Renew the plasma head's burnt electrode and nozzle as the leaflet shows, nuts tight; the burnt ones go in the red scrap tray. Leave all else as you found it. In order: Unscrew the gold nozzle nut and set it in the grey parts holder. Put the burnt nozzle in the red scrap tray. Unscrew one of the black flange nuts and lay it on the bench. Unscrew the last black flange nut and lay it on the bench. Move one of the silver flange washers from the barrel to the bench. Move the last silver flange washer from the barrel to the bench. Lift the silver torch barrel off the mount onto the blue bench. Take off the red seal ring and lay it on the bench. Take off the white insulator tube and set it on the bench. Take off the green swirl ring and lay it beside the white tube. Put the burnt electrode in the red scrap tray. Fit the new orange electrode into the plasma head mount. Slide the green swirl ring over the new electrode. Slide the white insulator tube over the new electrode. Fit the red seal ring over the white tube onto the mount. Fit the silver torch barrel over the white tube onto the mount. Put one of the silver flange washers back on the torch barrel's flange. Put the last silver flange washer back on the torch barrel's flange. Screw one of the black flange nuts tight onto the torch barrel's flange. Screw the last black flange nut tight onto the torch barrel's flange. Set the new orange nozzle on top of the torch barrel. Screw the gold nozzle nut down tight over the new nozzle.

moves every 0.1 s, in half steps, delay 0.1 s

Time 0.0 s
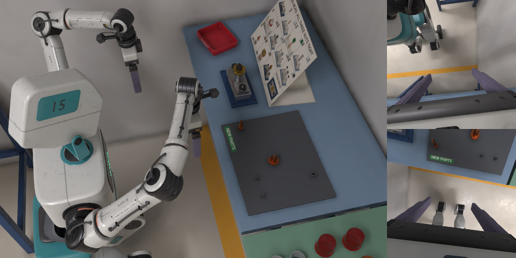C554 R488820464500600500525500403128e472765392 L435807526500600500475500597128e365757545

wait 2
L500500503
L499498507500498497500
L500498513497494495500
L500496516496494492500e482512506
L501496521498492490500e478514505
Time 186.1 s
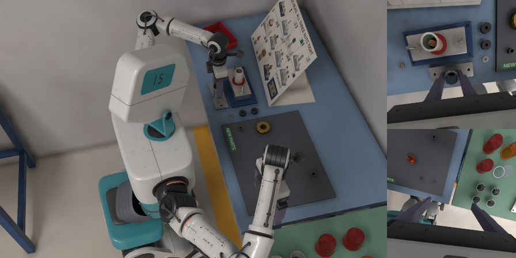C554 R547820403500600500532500405128e524783338 L512855549499600500521500402041e446793585

L511434506505500497500
L522408511508500494500
L534400515512500492500e522450482
L544404518512500492500
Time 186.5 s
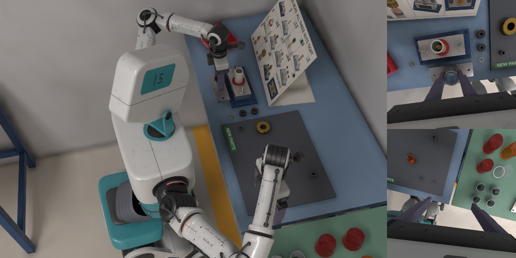C554 R547820403500600500532500405128e524783338 L515841550502600503521503402041e448788583

L558418524512500492500
L565438528511500493500
L561480527511500493500
L548516521509500495500
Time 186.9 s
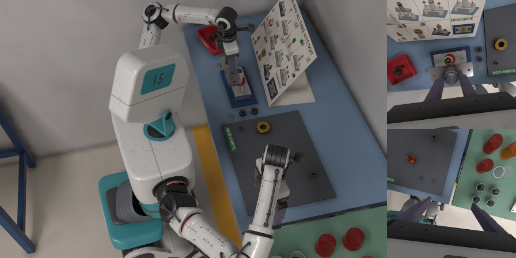C554 R547820403500600500532500405128e524783338 L526824556507599512521510403041e456779578

L527526512505500497500
L509520502
hold
hold
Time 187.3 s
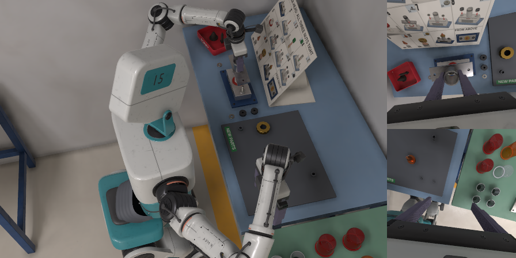C554 R547820403500600500532500405128e524783338 L533827558510598516521513403041e460779578

hold
L500502500
L500506500
L500510500
L500510500
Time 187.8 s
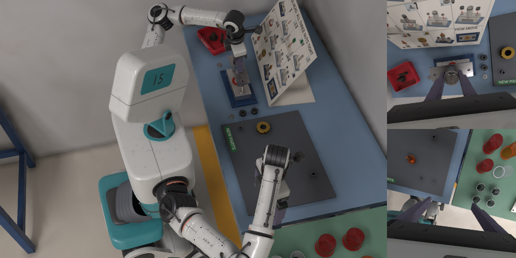C554 R547820403500600500532500405128e524783338 L533828558510598516522513403041e460780578

L500506503
L504502508
L504500508497500500500
L503504505495500503500
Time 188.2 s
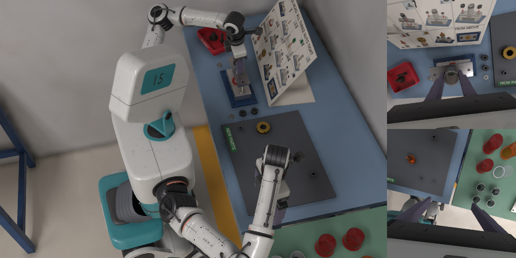C554 R547820403500600500532500405128e524783338 L533830559510598516521513403041e460781578

L503506503493500505500
L502510501
L500508500495500503500
L502504501486500507500
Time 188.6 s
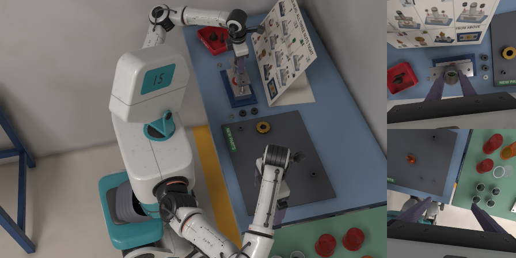C554 R547820403500600500532500405128e524783338 L534831560507599512521510403041e461782578

L502504501484500510500
L500506500488500508500
L500506500493500505500
L500508500
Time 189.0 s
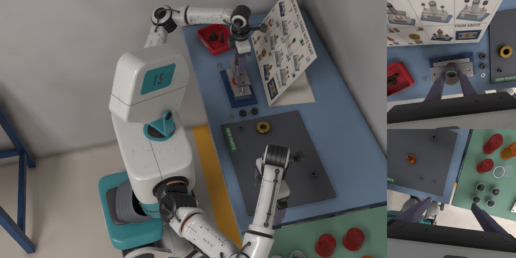C554 R547820403500600500532500405128e524783338 L534833560501600502521501402041e463783578

L499510502e497498500
L497510500e494498501
L498508499
L500510500
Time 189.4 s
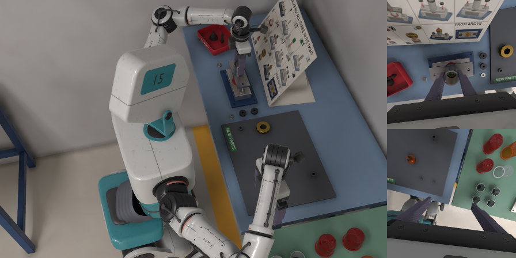C554 R547820403500600500532500405128e524783338 L534836560500600500521500402041e463783578

L500510500
L500510500
L500510500
L500510500
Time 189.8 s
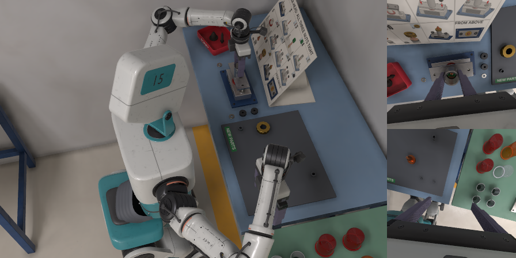C554 R547820403500600500532500405128e524783338 L534838560500600500521500402041e462784579

L500510500
L500510500
L500510500
L500510500
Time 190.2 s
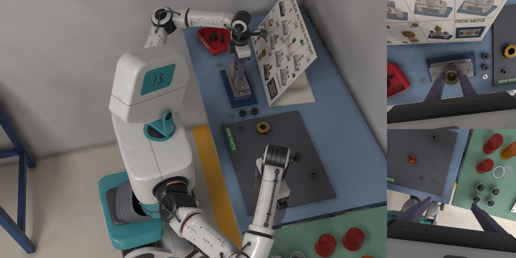C554 R547820403500600500532500405128e524783338 L534841560500600500521500402041e462785579

L500510500
L500510500
L500508500500500500513
L498504499
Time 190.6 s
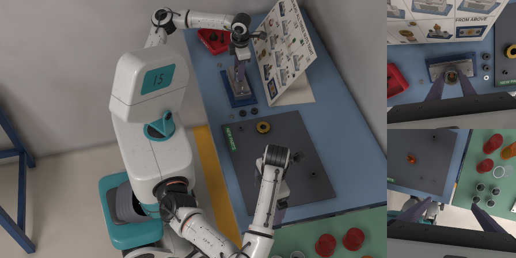C554 R547820403500600500532500405128e524783338 L534843560500600500521500402041e462786580

hold
hold
hold
hold
L502486501
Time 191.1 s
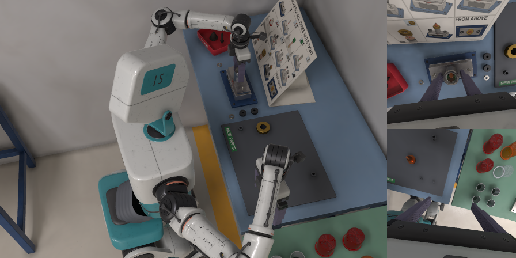C554 R547820403500600500532500405128e524783338 L534844560500600500521500402054e462787580

L502470501
L500456500
L496450505500500500479
L482452532
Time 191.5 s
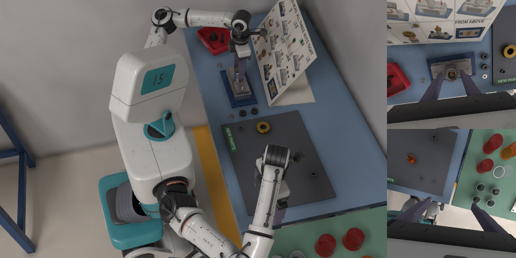C554 R547820403500600500532500405128e524783338 L534839560500600500521500402054e462785579

L465464562
L454494581e449510518
L453524586
L457548581
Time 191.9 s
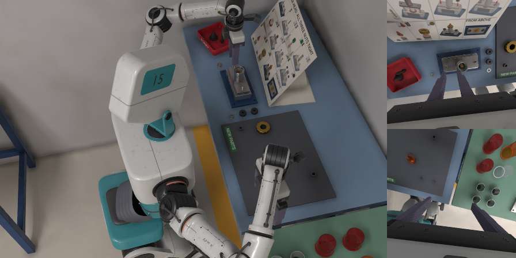C554 R547820403500600500532500405128e524783338 L527831572500600500521500402033e455785581

L460566571
L465576562
L470578553
L480570538500500500500
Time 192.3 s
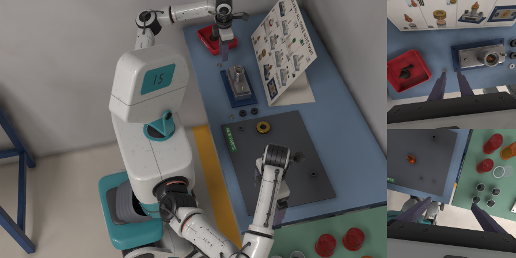C554 R547820403500600500532500405128e524783338 L518844588500600500521500402033e445793585

L488558521
L495538509
L497518503
L500506500
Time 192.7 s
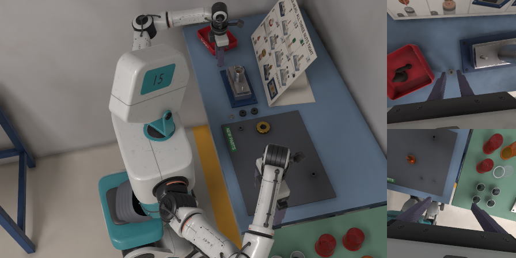C554 R547820403500600500532500405128e524783338 L515857593500600500521500402033e441798586

hold
hold
hold
L500514500
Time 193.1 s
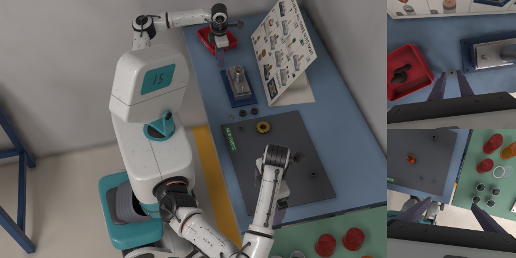C554 R547820403500600500532500405128e524783338 L515858593500600500521500402033e441799586

L500526500500500500481
L500520500
hold
hold
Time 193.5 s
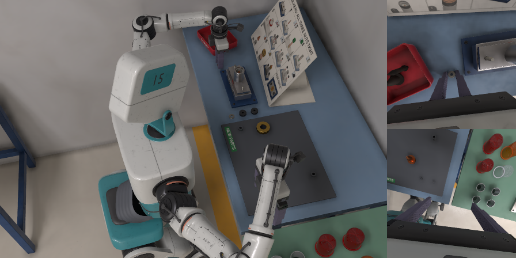C554 R547820403500600500532500405128e524783338 L515861593500600500521500402022e440800586

L500498500
L500488500
L503472497500500500492
L511448486e514476496
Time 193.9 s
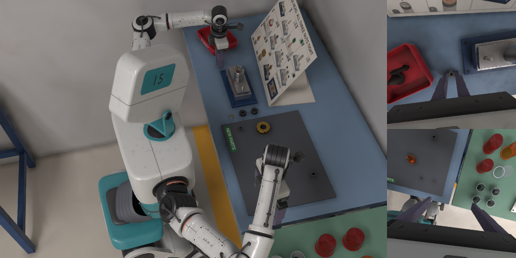C554 R547820403500600500532500405128e524783338 L515860593500600500521500402022e440799586

L522430474
L533424463
L541430453
L546440447
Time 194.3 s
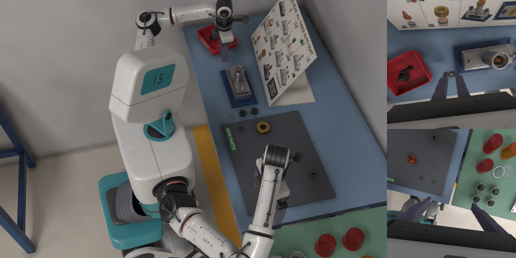C554 R547820403500600500532500405128e524783338 L520847588500600500521500402022e446793585

L546456444
L538488454
L527516468
L514522483
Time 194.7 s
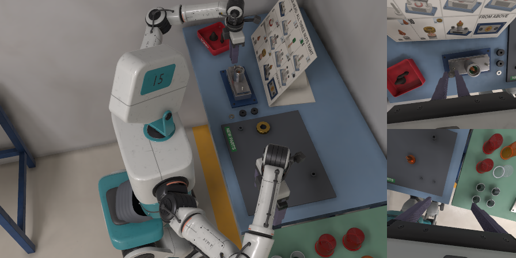C554 R547820403500600500532500405128e524783338 L529838577500600500521500402022e456788582

L505514494
L500506500
hold
hold
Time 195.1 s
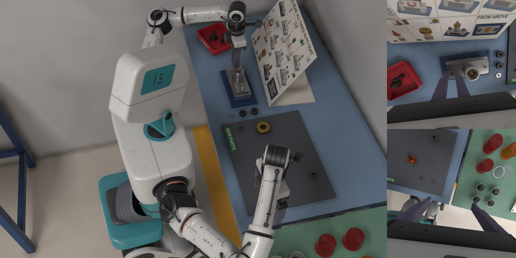C554 R547820403500600500532500405128e524783338 L531841575500600500521500402022e457788582

hold
L500502500
L500504500
L500508500
L500510500
L500512500
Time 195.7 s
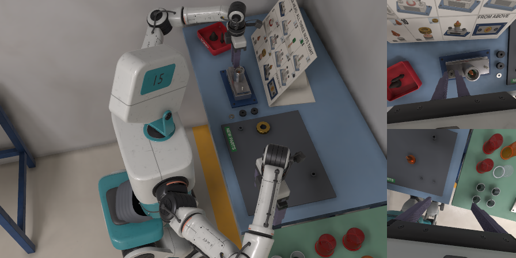C554 R547820403500600500532500405128e524783338 L531842575500600500521500402022e457789582

L500512500
L500510500
L500510500
L499512502
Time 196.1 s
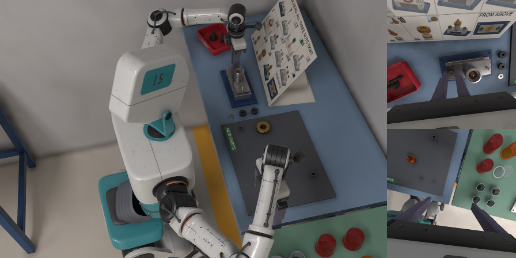C554 R547820403500600500532500405128e524783338 L531845575500600500521500402022e457790582

L499512502
L500512500e497496500
L500512500
L500508500500500500511
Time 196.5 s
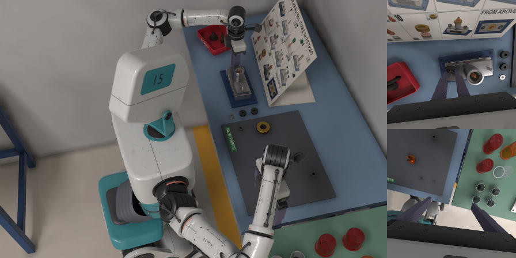C554 R547820403500600500532500405128e524783338 L531847575500600500521500402022e457790582

hold
hold
hold
hold
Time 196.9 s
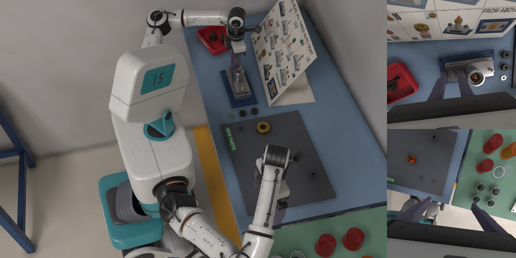C554 R547820403500600500532500405128e524783338 L531848575500600500521500402033e457790582

hold
L500474500
L500446497
L499424489
L497418475
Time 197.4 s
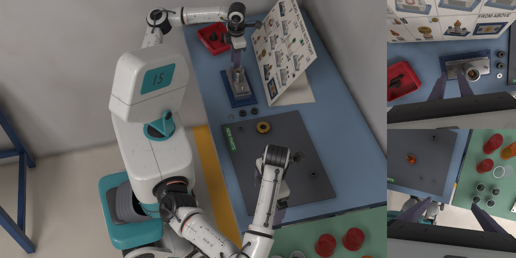C554 R547820403500600500532500405128e524783338 L531843575500600500521500402033e457788582

L494440444
L490472414
L489494400e509480489
L489506400
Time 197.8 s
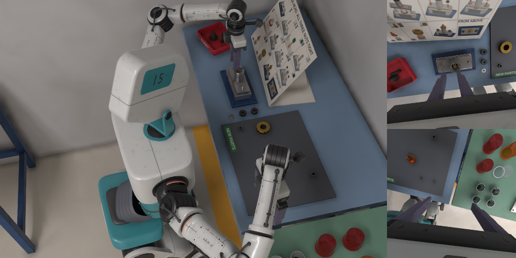C554 R547820403500600500532500405128e524783338 L529830560500600500521500402033e459783579

L489526403
L489546409
L490560417
L492566421
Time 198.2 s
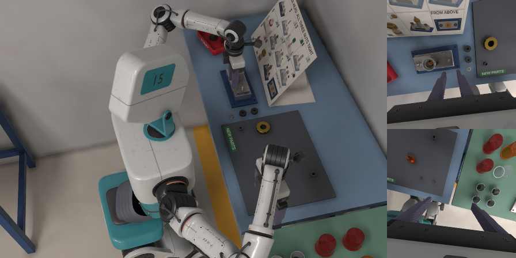C554 R547820403500600500532500405128e524783338 L527835542500600501521501402033e463781577

L492568424
L492566431e531504487
L493560448
L497550466
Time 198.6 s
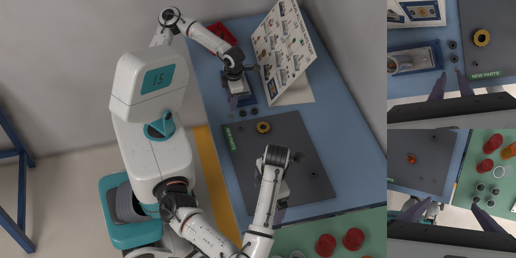C554 R547820403500600500532500405128e524783338 L525851524500600501521501402033e470782575

L498534483
L500518497
hold
hold
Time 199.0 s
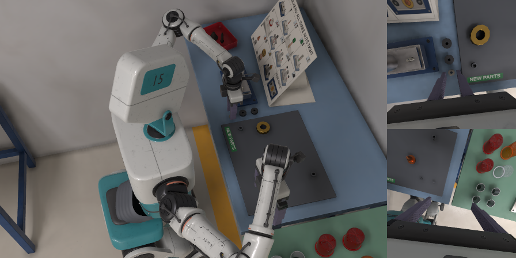C554 R547820403500600500532500405128e524783338 L525858521500600500521500402033e473784574

hold
L500514500
L502526501500500500481
L502520501
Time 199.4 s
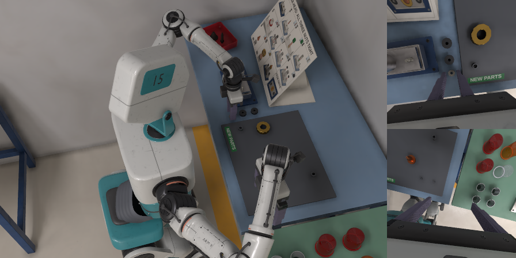C554 R547820403500600500532500405128e524783338 L525860521500600500521500402033e473785575

hold
L500500500
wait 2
L500498500
L500488500
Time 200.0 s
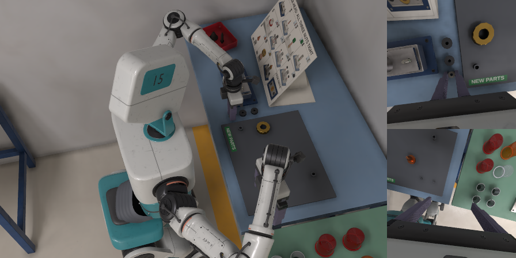C554 R547820403500600500532500405128e524783338 L525861521500600500521500402022e473786575

L502472504
L509448518
L518430535
L525426552
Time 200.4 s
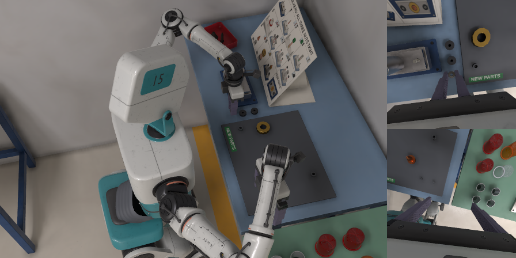C554 R547820403500600500532500405128e524783338 L527853524500600500521500402022e472784575

L531432564e486480499
L534442569
L535454570
L530486558
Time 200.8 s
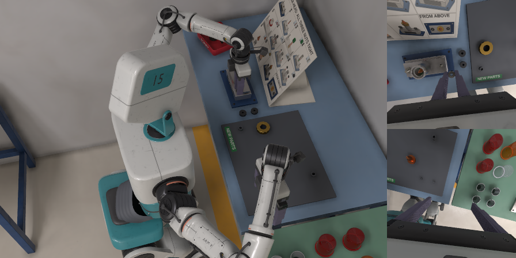C554 R547820403500600500532500405128e524783338 L532840536500600499521499402022e468781575

L521514541
L511522522
L503516505
L500508500
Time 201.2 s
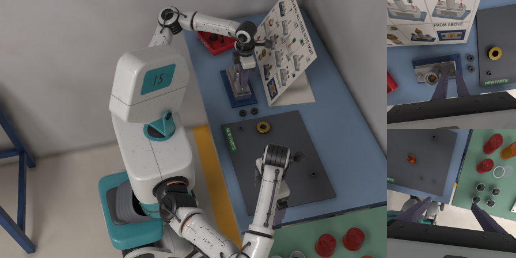C554 R547820403500600500532500405128e524783338 L537840546500600500521500402022e469782575

hold
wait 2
L500502500
L500504500
L500508500
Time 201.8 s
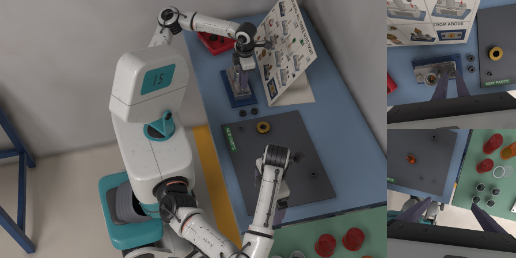C554 R547820403500600500532500405128e524783338 L537841546500600500521500402022e469783576

L501510498
L500510500
L500510500
L500512500
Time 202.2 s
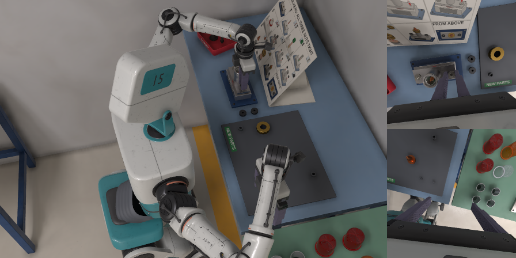C554 R547820403500600500532500405128e524783338 L537843546500600500521500402022e469784576

L500512500
L500510500
L500510500
L500512500
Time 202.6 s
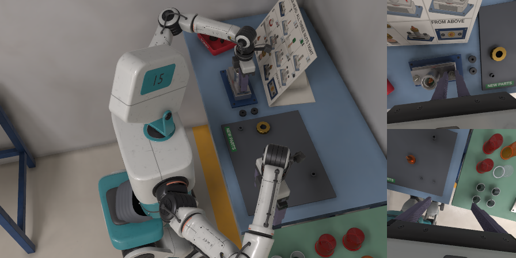C554 R547820403500600500532500405128e524783338 L537845545500600500521500402022e469785576

L500512500
L500508500500500500511
L500504500
hold
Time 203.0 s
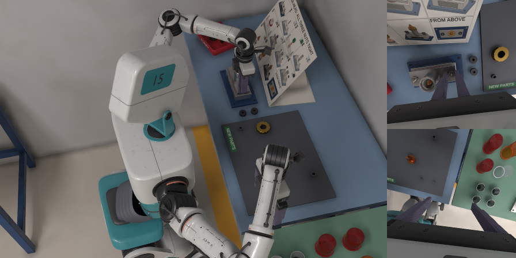C554 R547820403500600500532500405128e524783338 L537848546500600500521500402022e469785577

hold
hold
hold
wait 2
L500474500
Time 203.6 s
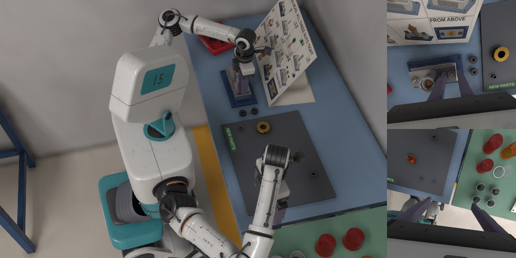C554 R547820403500600500532500405128e524783338 L537848546500600500521500402033e469786577

L503452497500500500503
L515450476
L526466452e537472471
L534500440e545480467
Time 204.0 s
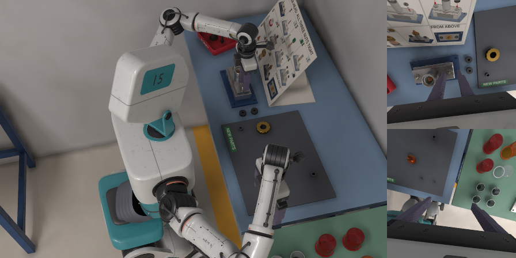C554 R547820403500600500532500405128e524783338 L539839542500600500521500402036e471783575

L534532440
L530552447
L527554455
L518550468
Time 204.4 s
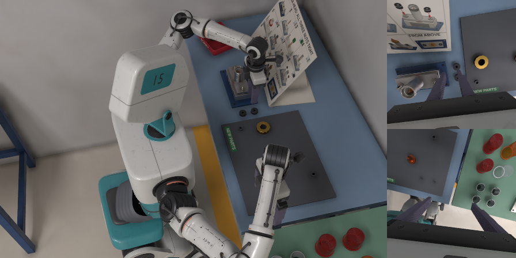C554 R547820403500600500532500405128e524783338 L546847530499600500521500402036e481781568

L511544480
L505530491
L501516498
L500506500
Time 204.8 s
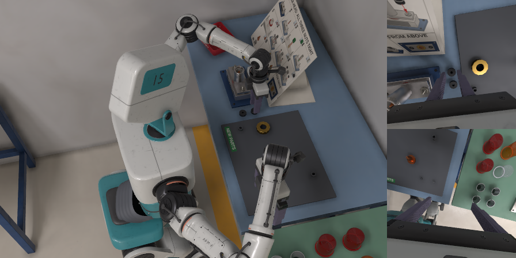C554 R547820403500600500532500405128e524783338 L548854526500600500521500402036e485784566

hold
hold
hold
L500514500
L500526500
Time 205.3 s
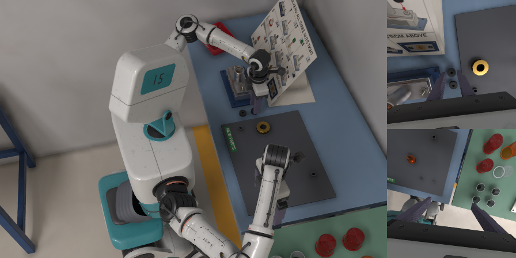C554 R547820403500600500532500405128e524783338 L549855526500600500521500402036e485785567

L500528500
L500520500500500500464
L500510500
L500504500
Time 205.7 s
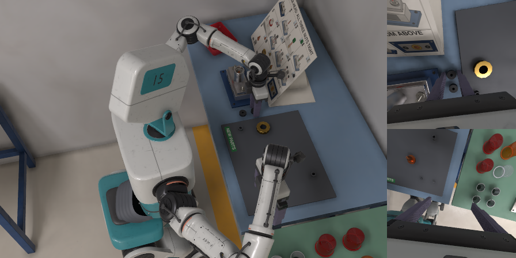C554 R547820403500600500532500405128e524783338 L549860526500600500521500402036e486787567

hold
L500500500
L500488500
L499472502500496500500
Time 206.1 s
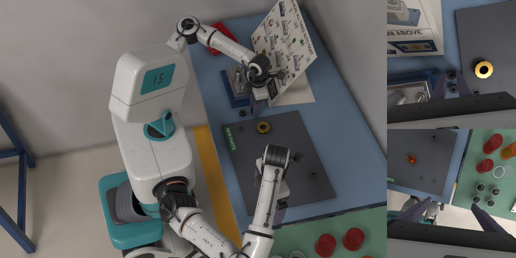C554 R547820403500600500532500405128e524783338 L549861526500600500521500402027e486787567

L495448516500480500500
L489428535500462500500
L481422552500452500500
L478426562500450500500e456468516
